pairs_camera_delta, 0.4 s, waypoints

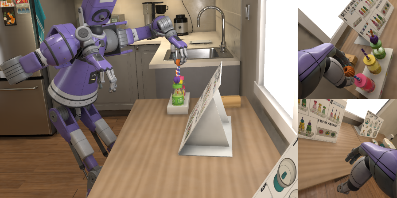R -169 -47 1334, 6 96 29, 65 18 -74, 67, tips 15 6 125, 24 88 126, 7 88 125, -10 40 66. L 158 -198 1784, 7 95 29, -69 -17 70, 25, tips 16 -27 124, 24 -68 125, 6 -66 125, -10 -43 56. Base. Camera 548, -6 -96 -28

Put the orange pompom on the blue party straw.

R: position x=+0 y=+0 z=+0 grip=+1 thumb thumb_x=+0 thumb_y=-1 thumb_z=+0 index index_x=+0 index_y=+0 index_z=+0 ring ring_x=+0 ring_y=+0 ring_z=+0 | L: position x=+2 y=+11 z=+4 grip=-15 thumb thumb_x=+0 thumb_y=-11 thumb_z=-2 index index_x=-1 index_y=+7 index_z=-2 middle middle_x=+0 middle_y=+4 middle_z=-1 ring ring_x=+0 ring_y=+1 ring_z=+1 | base forward=+0 left=+0 turn_left=+0.0
